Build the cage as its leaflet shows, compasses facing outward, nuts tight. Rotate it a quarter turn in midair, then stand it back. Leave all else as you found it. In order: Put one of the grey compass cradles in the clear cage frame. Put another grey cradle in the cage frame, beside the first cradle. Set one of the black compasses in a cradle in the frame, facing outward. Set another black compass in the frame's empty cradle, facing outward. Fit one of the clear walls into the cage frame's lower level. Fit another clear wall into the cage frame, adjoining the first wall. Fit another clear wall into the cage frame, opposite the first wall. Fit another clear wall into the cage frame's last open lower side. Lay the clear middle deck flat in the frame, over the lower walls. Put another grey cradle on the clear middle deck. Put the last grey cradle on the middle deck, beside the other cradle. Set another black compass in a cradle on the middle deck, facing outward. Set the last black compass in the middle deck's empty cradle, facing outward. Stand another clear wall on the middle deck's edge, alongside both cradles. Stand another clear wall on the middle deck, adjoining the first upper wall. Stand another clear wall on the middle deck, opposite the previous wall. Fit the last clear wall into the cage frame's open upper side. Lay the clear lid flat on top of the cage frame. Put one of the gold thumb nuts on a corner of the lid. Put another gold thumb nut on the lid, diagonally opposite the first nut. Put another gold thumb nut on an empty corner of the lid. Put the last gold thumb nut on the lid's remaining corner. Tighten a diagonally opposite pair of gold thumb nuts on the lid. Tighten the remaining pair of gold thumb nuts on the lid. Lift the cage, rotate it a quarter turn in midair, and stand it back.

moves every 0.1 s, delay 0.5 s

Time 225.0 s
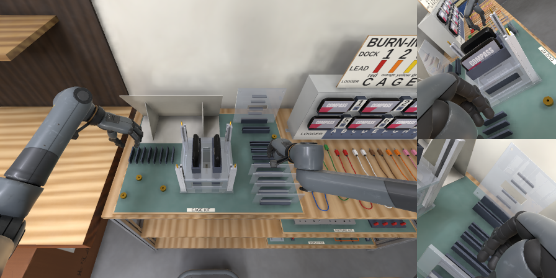C551 R563658350500600502492498600018t517529623i525564625m506564624r486565621e619566267 L426637358500600500401500483033t517478624i526429624m506429624r485429621e397595270 E499552

R502511500
R502517499500500501500
R502519500
R501518500
R500516500
R499511500
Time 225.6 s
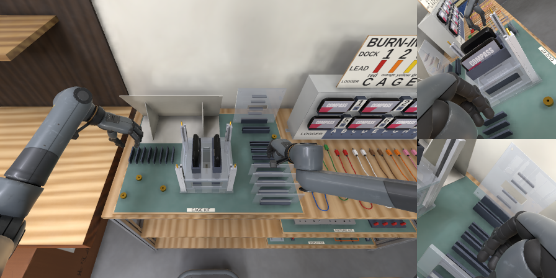C551 R563658350500600502492498600018t517529623i525564625m506564624r486565621e619567267 L426637358500600500401500483033t517478624i526429624m506429624r485429621e397595270 E499552

hold
hold
hold
Rt500504500i499495500m500495500r500495500
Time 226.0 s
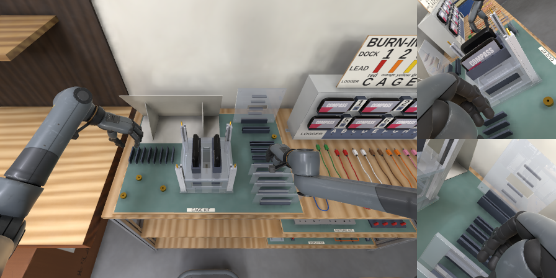C551 R564666350499600502492498600018t517529623i525564625m506564624r486565621e617572266 L426637358500600500401500483033t517478624i526429624m506429624r485429621e397595269 E499552

hold
Ri499494500m500495500r501494500
Rt500503500i499494500m500495500r501494500
Rt500503500i499494499m500495500r501494500
Rt500503500i499494499m500495500r501494500
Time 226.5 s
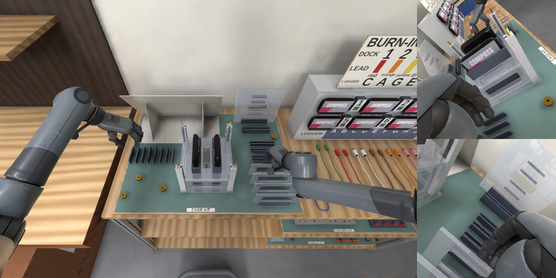C551 R563669350499600502492498600018t517529623i525564625m506564624r486565621e616574266 L426638358500600500401500483033t517478624i526429624m506429624r485429621e397595269 E499552

Rt500499500i500499500m500495500
Rt500506498i500496498m500499499r500496499
Rt501513496i499493497m500499498
Rt502520493i499490496m500498498
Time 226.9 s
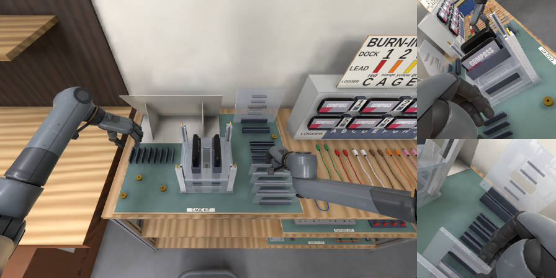C551 R564669350499600502492497600008t517534623i524557625m506558625r486558621e616574266 L426637358500600500401500483033t517478624i526429624m506429624r485429621e397595269 E499552

Rt502518493m500497498r500497499
R500500499t502517494i499488496m500496499
Rm500496498r500496498
Ri499488495
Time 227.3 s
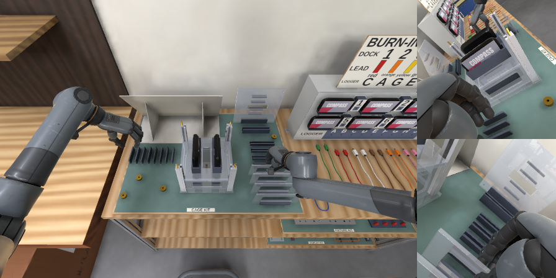C551 R564669350499600502492497600003t517534623i524554625m506553625r487552621e616574266 L426637358500600500401500483033t517478624i526429624m506429624r485429621e397595270 E499552

hold
hold
hold
R500489500
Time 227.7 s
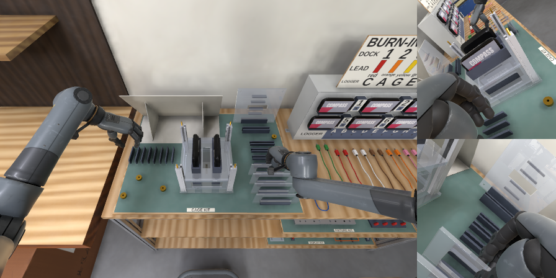C551 R564669350499600502492497600001t517537623i524555625m506554624r487552621e616574266 L426637358500600500401500483033t517478624i526429624m506429624r485429621e397595269 E499552

R500477500
R500464501e509473501
R500456500e510467500
R500450500e510464497
R500449499
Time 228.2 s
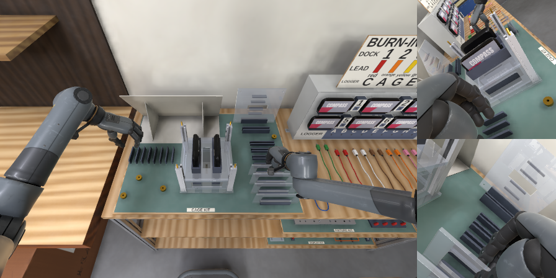C551 R564669350499600503492497600001t517536623i524554625m506553624r487551621e616574266 L426638358500600500401500483033t517478624i526429624m506429624r485429621e397595269 E499552

R499447500
R498447501
R492449503
R484454507
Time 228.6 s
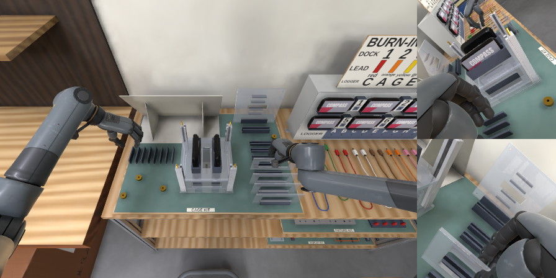C551 R564655350499600503492497600001t517536623i524554625m506553623r487551621e619564266 L426637358500600500401500483033t517478624i526429624m506429624r485429621e397595269 E499552

R471464513t502518493m500498499r500498499
R460478517e487508532 L499500500500499500500
R454490520e481516539
R452497521e476520541
